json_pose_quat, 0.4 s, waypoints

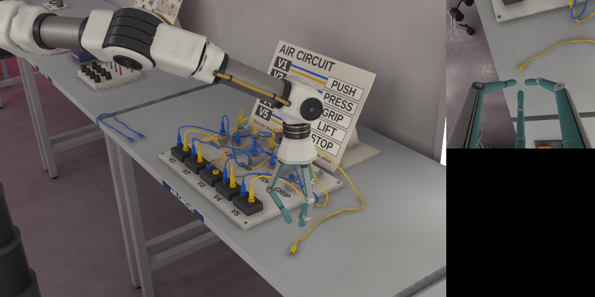R 158 -847 100, -13 -4 -99, 32 -95 0, 22, tips 0 -18 199, 15 9 200, -15 9 199. Base. Camera -893 -1239 902, 77 42 -48, 44 -90 -7
{"arm": {"position": [0.158, -0.847, 0.100], "rotation": [0.011, 0.985, 0.160, -0.066], "gripper": 0.022, "thumb": [0.000, -0.018, 0.199], "index": [0.015, 0.009, 0.200], "middle": [-0.015, 0.009, 0.199]}, "base": [0.000, 0.000, 0.000]}

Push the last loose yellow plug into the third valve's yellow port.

{"arm": {"position": [0.167, -0.838, 0.051], "rotation": [0.003, 0.996, 0.061, -0.067], "gripper": 0.000, "thumb": [0.000, -0.003, 0.195], "index": [-0.003, -0.002, 0.193], "middle": [0.003, -0.001, 0.193]}}
